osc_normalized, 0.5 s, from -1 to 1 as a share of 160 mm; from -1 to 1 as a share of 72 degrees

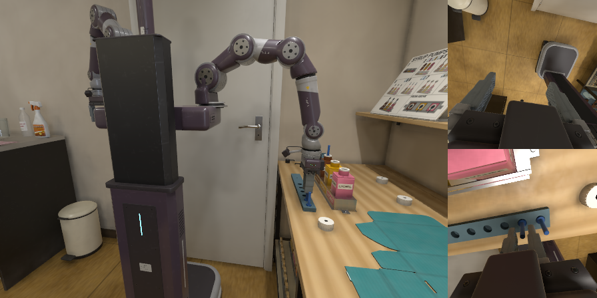R 14 -570 66, 0 0 -100, -100 0 0, 22. L 197 442 300, 0 0 -100, 0 -100 0, 94. Base. Camera -763 -400 394, 95 19 -23, 19 -98 -1

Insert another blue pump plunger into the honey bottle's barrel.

[-0.004, -0.003, -0.020, 0.001, -0.001, 0.000, 1.00, 0.000, 0.000, 0.000, 0.000, 0.000, 0.000, -1.00, 0.000, 0.000, 0.000]
